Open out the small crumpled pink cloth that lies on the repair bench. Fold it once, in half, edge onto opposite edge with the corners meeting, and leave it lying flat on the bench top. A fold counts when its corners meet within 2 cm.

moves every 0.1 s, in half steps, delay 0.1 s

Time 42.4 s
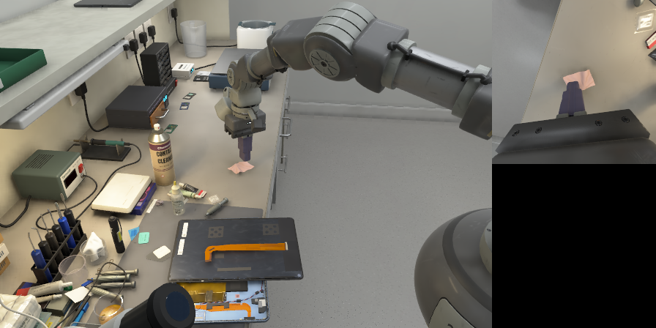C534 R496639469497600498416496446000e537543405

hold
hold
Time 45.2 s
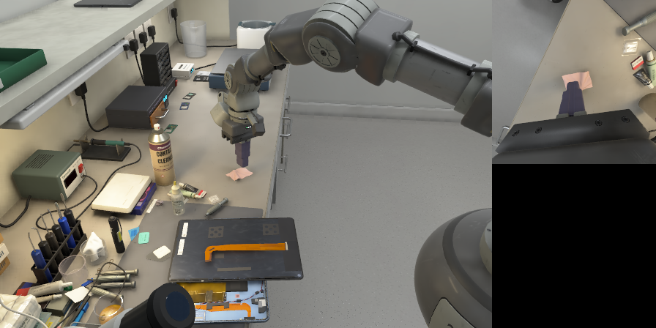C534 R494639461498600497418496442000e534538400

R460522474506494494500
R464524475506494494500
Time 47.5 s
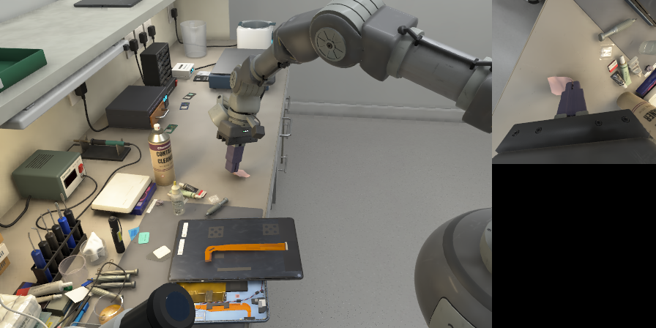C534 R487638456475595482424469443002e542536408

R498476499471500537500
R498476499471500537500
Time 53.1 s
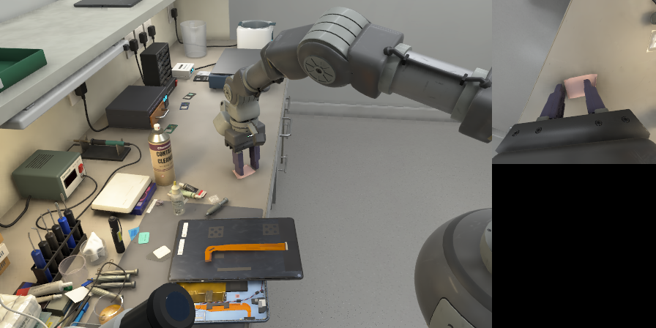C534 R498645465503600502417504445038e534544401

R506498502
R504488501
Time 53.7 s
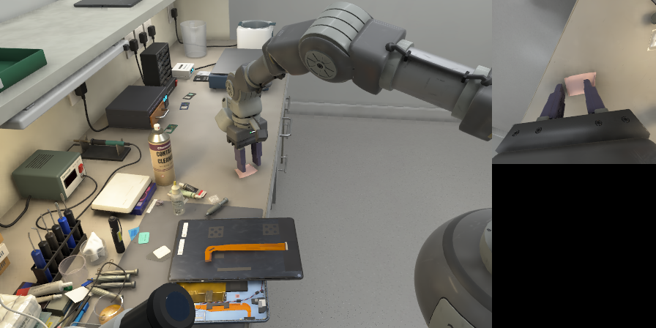C534 R499641465504600502416504446038e534540401

R489492494499542504500
R487498494501546504482
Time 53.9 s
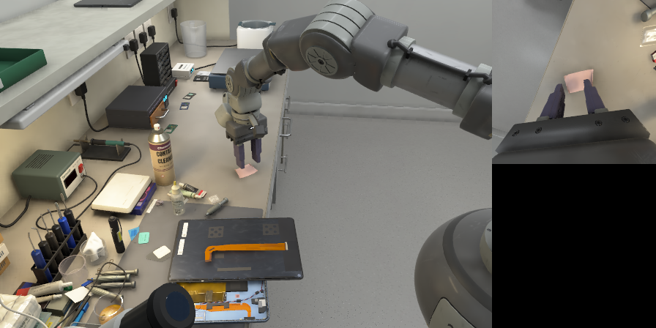C534 R498640465503600501412503453023e534540400

R487502496500548506500
R487504496500548506493
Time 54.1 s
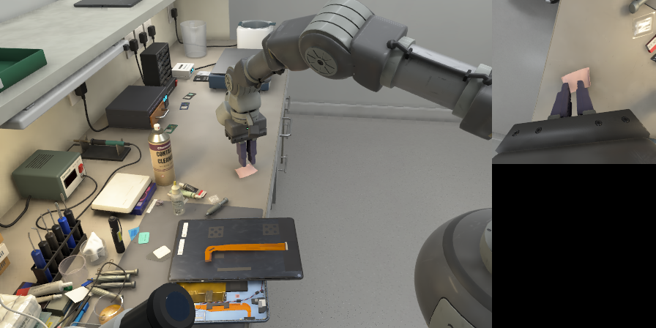C534 R497640465502600501406502466015e533540400

R487504496498548506500e492510491
R487504494498548506493
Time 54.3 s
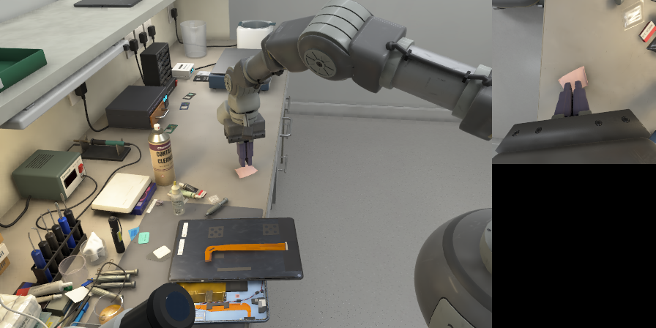C534 R496640464500600501402500479007e533541399

R487502494498546506500
R489504496498542506500
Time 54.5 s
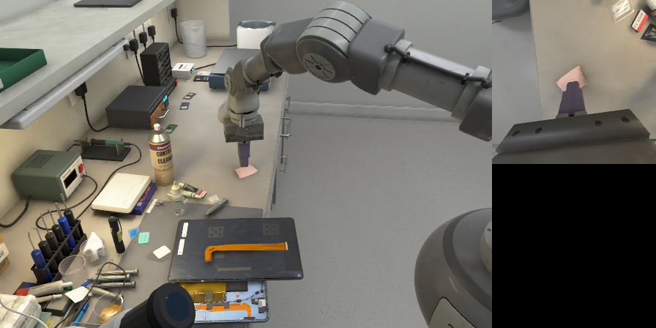C534 R495640464498600500400498492000e532542398

R492512497499530504500
R494522498
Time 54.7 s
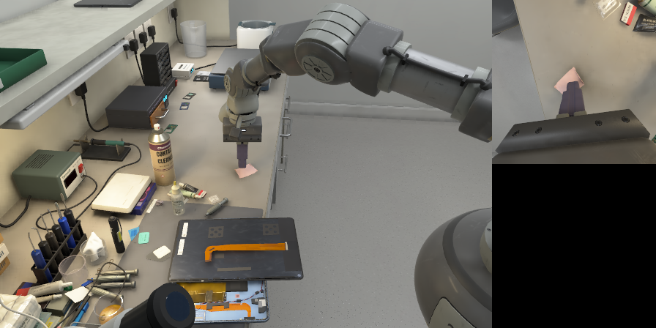C534 R494641463497600500400497504000e532542398

R498528499
R498528499502502501518
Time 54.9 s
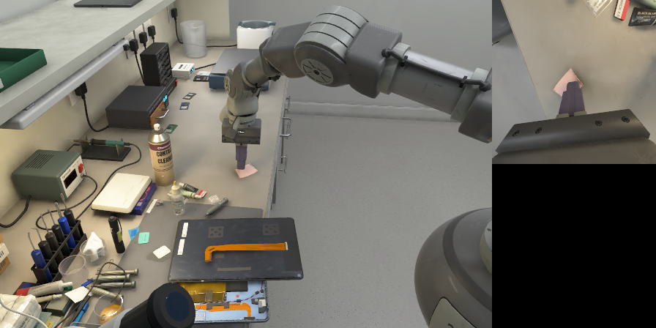C534 R494643463496600500400496509000e532544398

R494520500
R483508501500500500536
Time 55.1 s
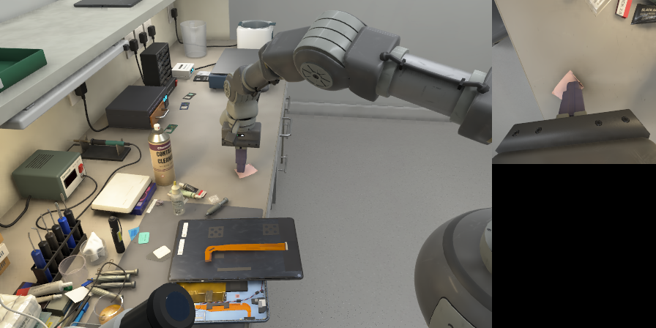C534 R494645463496600500400496509000e531545399

R477504501
R474504502
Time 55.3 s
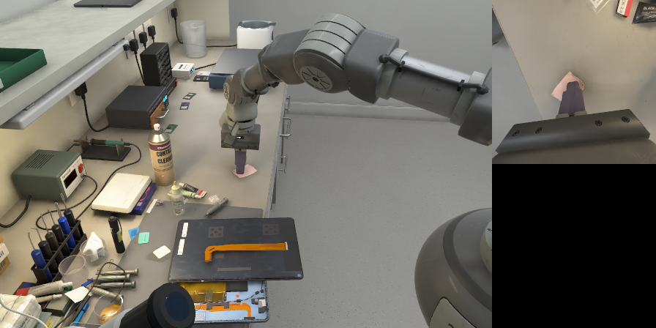C534 R492645463496600500400496509018e531547399

hold
R489504501
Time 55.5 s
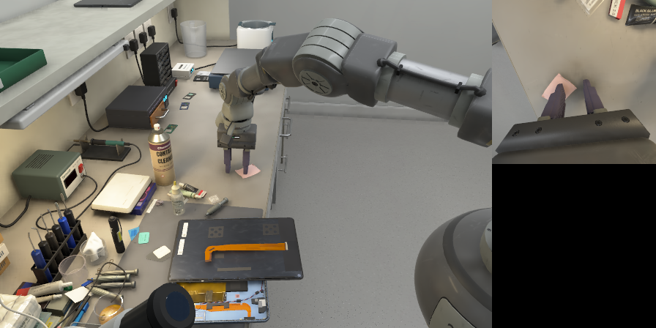C534 R490645464497600500400497509036e531548399

R496498501
R497488501
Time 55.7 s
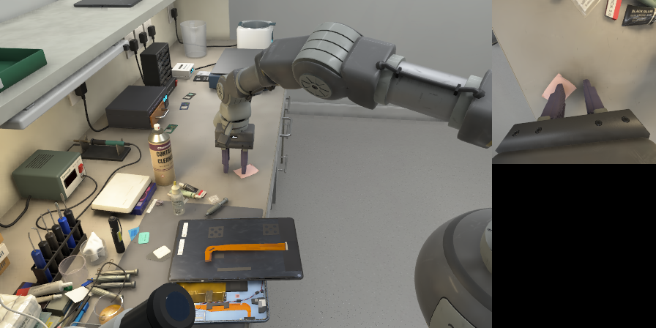C534 R489645464497600500400497509036e531549399

R500474500
R502462501501496503496
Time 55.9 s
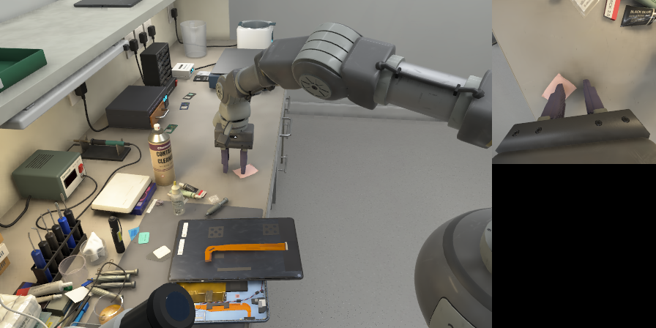C534 R489644464497600500400497509036e531548399

R503462499502484501500
R503472499501470498492
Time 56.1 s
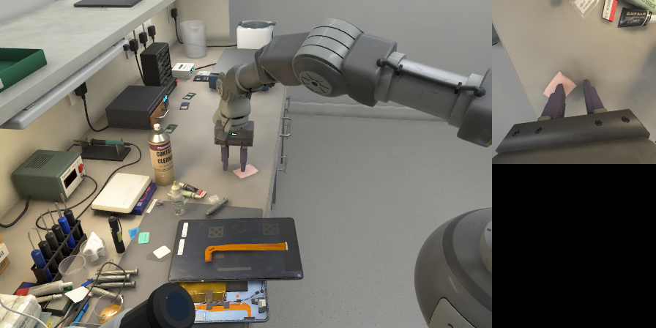C534 R489641464496600500400496508036e531545399

R503484497501458498500
R503490497499454497488
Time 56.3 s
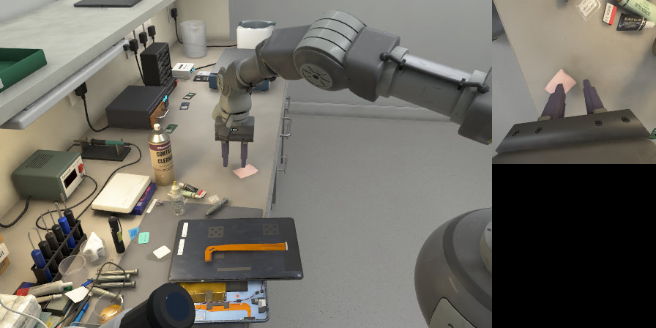C534 R489639463497600500400497499028e532544399

R506492496501452498500
R506492496501452496496
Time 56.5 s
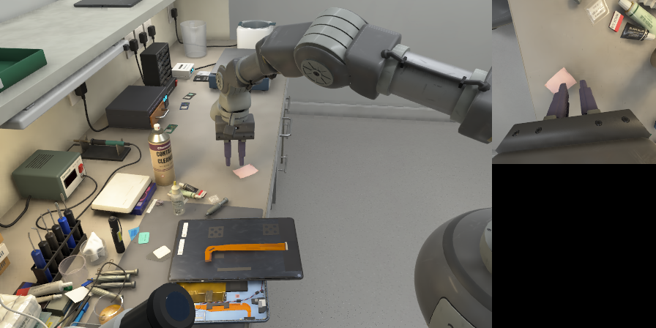C534 R490638463497600500401497486024e532543399

R506492496501452496500
R503492497501452496496
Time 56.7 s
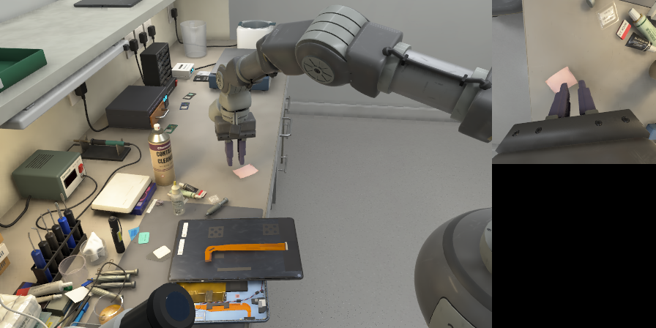C534 R490638463498600500404498472020e532542399

R505492497499454497500
R505494497499458497500
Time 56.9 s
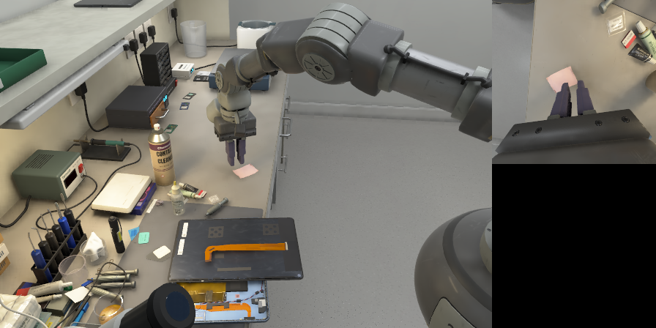C534 R490637463499600500408499460016e533541399

R503496497501470498500
hold
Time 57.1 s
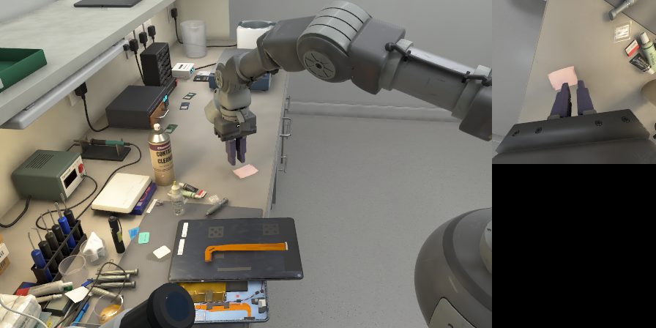C534 R491637462500600500414500449016e533541399

hold
R500498500500498500500
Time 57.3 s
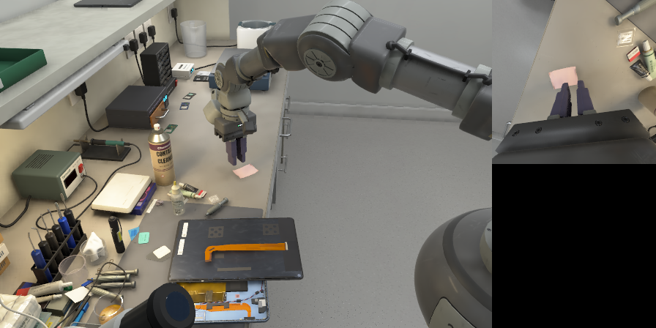C534 R491637462500600500416500445016e533540399

hold
hold
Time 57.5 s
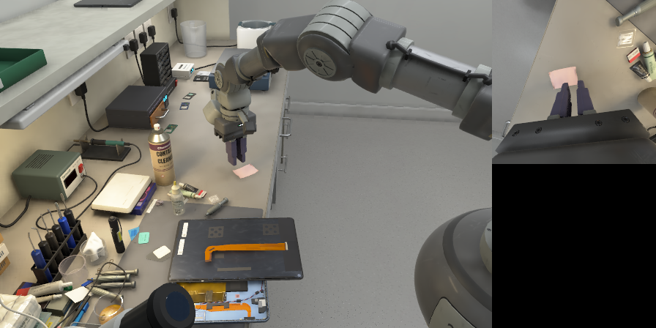C534 R491637462500600500417500445016e533540399

R501516492501498498500
R501534484501494498500
R500542481501494496500
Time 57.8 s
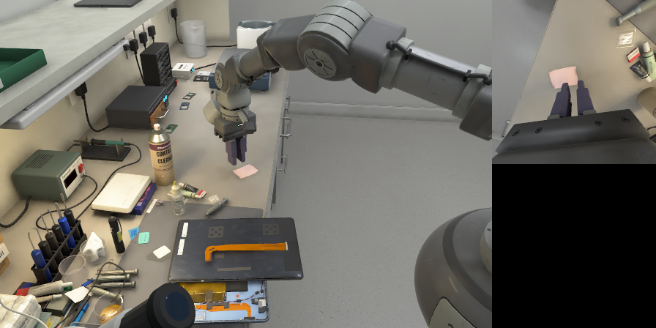C534 R491638462501600500417501444016e533541399

R501540484501494498500
R501532490
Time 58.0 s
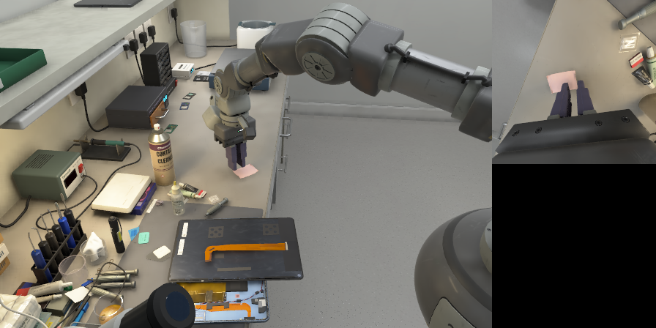C534 R491641460502600500418502443016e532543398

R499528496
R501518498
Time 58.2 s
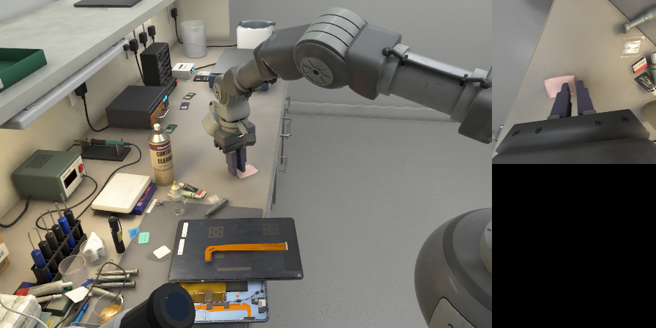C534 R491644459502600501419502442016e531544398

R500510500
hold
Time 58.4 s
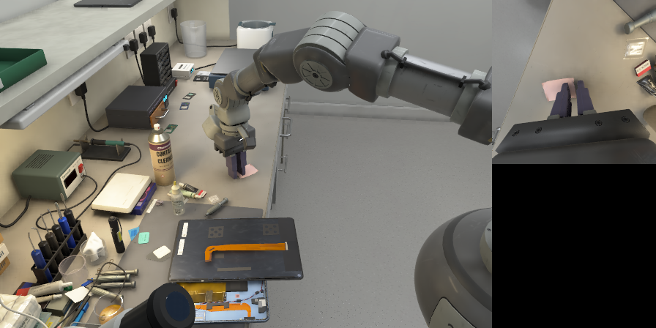C534 R491645459502600501419502442016e531545398

R500504500500500500484
hold
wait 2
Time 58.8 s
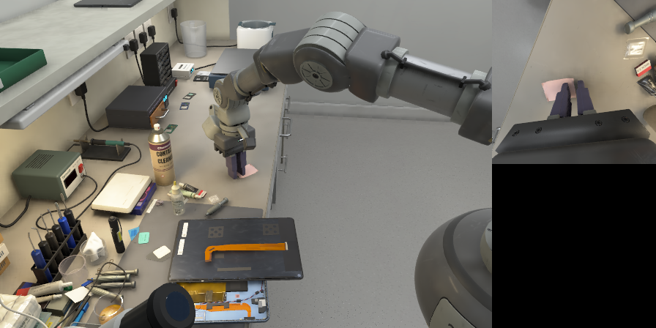C534 R491645459502600501419502442016e531545398

hold
hold
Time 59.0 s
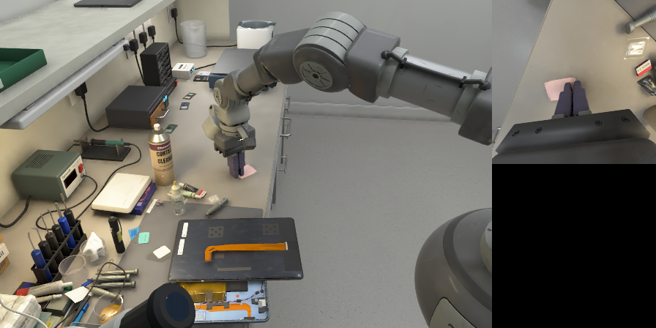C534 R491645460502600501419502442002e531545398

R501502498
R503486499496500507500
R502468501489500515500e518468516
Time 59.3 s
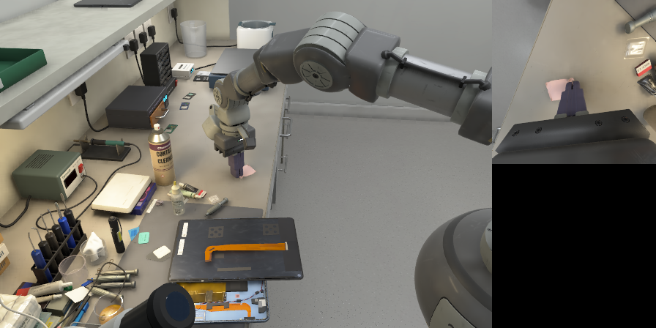C534 R491645460502600501419502442002e532544398

R503454503484500524500e530454525
R503452503480500527500e539454534
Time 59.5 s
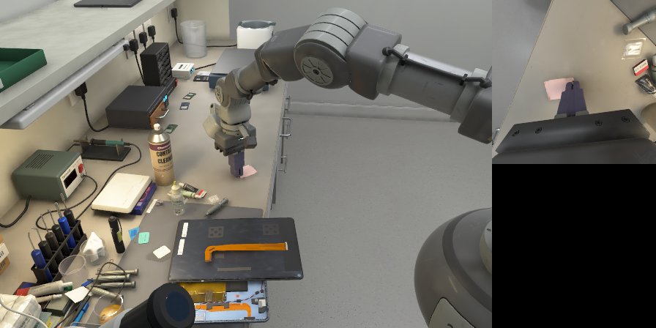C534 R491643460497600498419497442002e534541400

R502458501477500530500e547460543
R502462501474500534500
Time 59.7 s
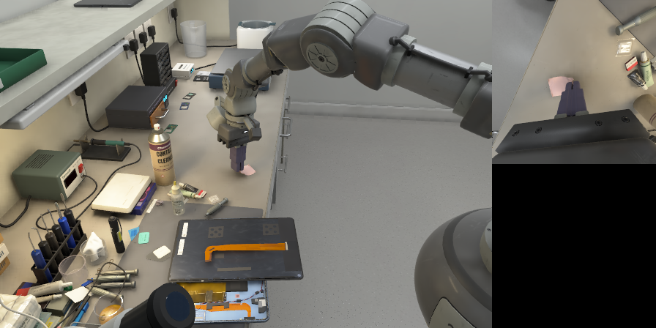C534 R491639460490599493419487442002e537537403

R502470501473500537500
R504480501473500537500
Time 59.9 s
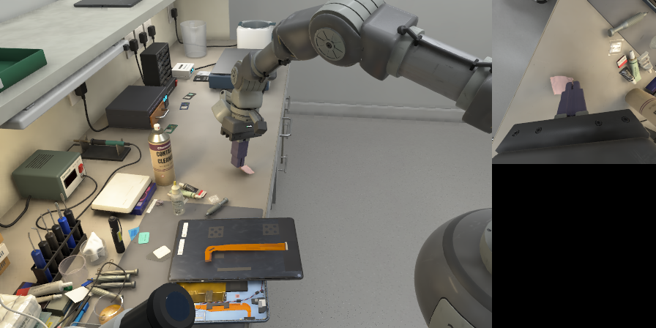C534 R491636460481597486421476444002e541535407

R505490504473500537500
R507500504473500537500
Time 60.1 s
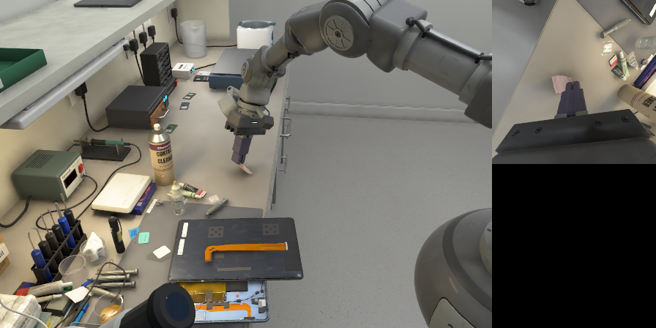C534 R492635460471593479424464446002e546535412

R509508505473500537500
R508510507473502537500
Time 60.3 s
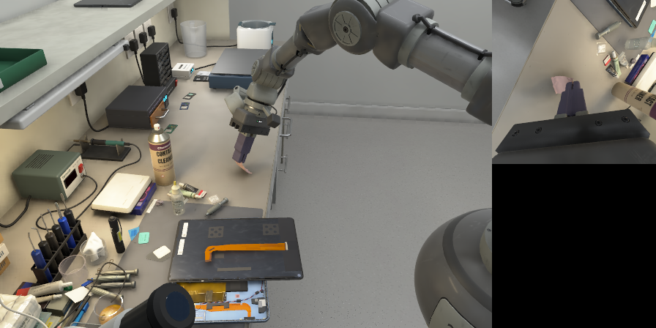C534 R492635460462588472429452449002e551537417

R508512507474502535500
R508510507476500534500
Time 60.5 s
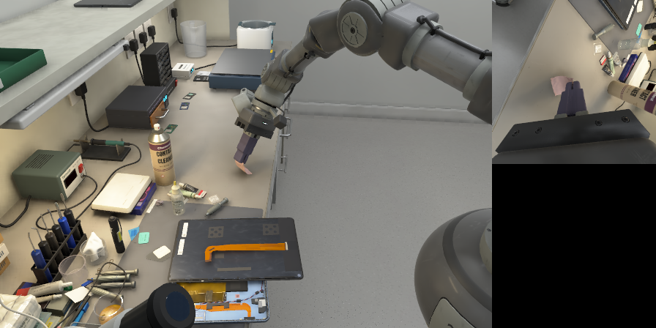C534 R493636461453581466434442453002e555541421

R507506504483500526500
hold
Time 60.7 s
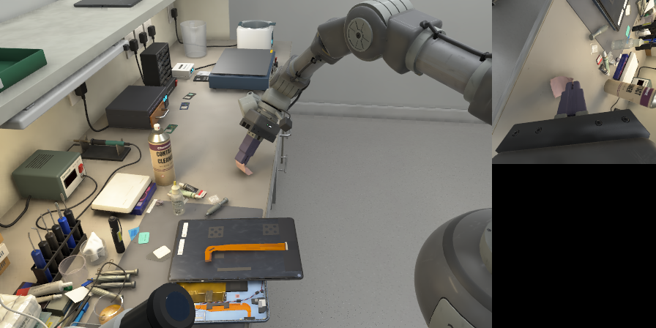C534 R493637461446574460440433457002e559545425

hold
hold
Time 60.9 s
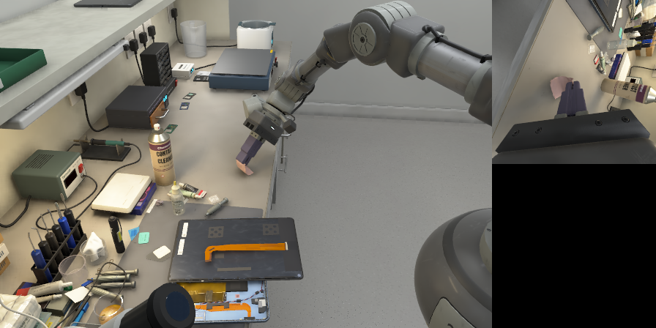C534 R494637462442571459443429459002e560545426

hold
R507508504
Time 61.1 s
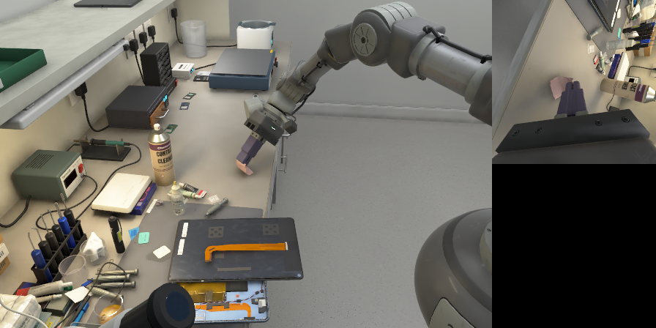C534 R494637462442570459443429459002e560546426

R514514509
R519522513
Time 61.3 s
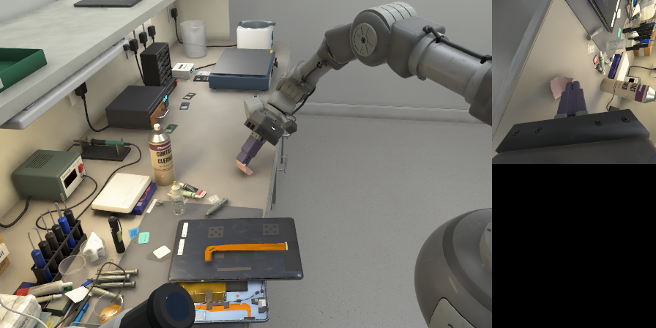C534 R494637462442570459443429459002e560547426

R519522513
R515524511
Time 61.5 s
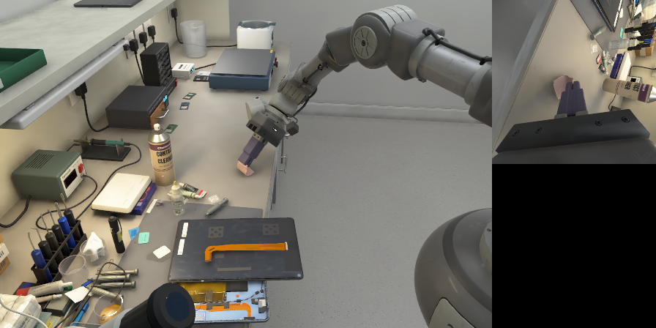C534 R496639463442570459443429459002e561548427

R512522508501500498511
R505512504
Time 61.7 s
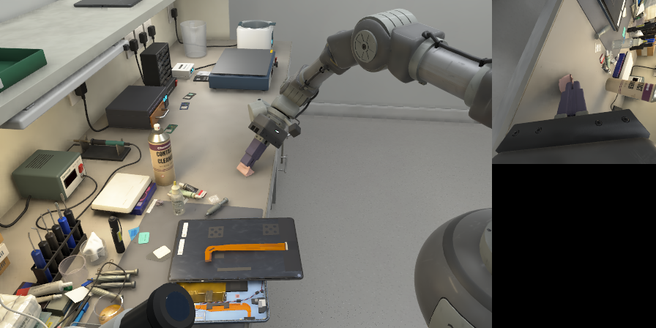C534 R497641464442570458443429459002e562550427

R498500499
R497496497500500500500
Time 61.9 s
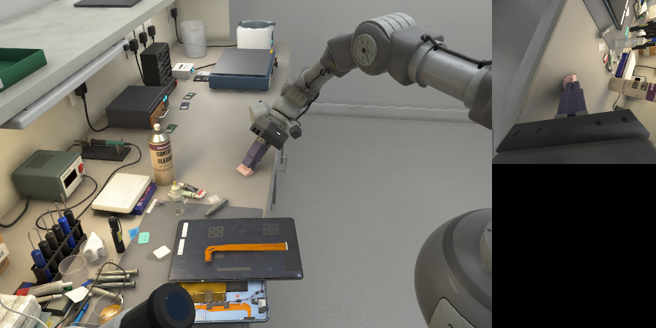C534 R497642464443571459442429459002e562551427

R498494499501500498500
R509490505508500490500
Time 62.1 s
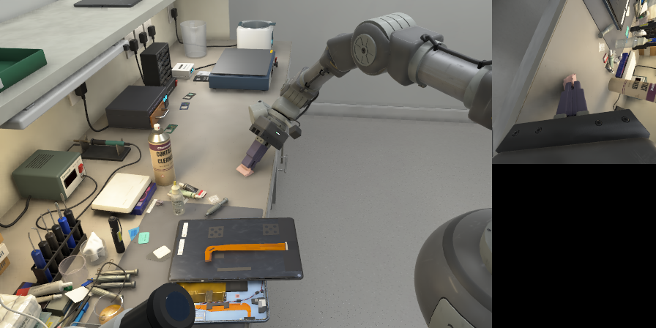C534 R497642464443571459442429459013e561550427

R517482512516500478497
R517482512523500470500
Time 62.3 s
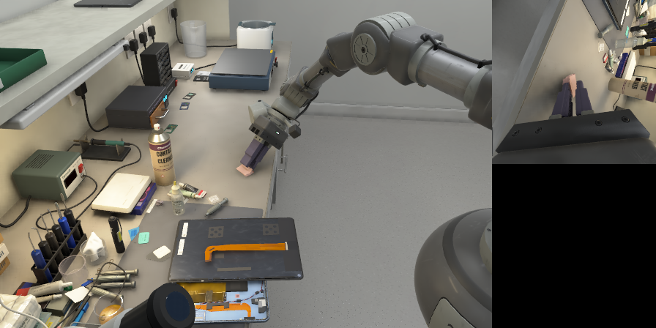C534 R498641464445573460440432458013e560547426

R509486505526500465496
R499492497528500461500
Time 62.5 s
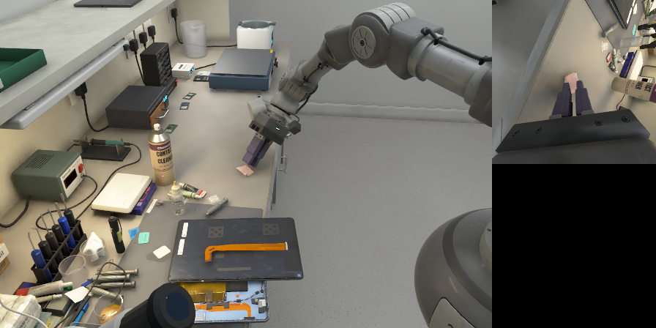C534 R499640465451580465435440454013e557543423

R494492494528500461500
R490494492528500459500
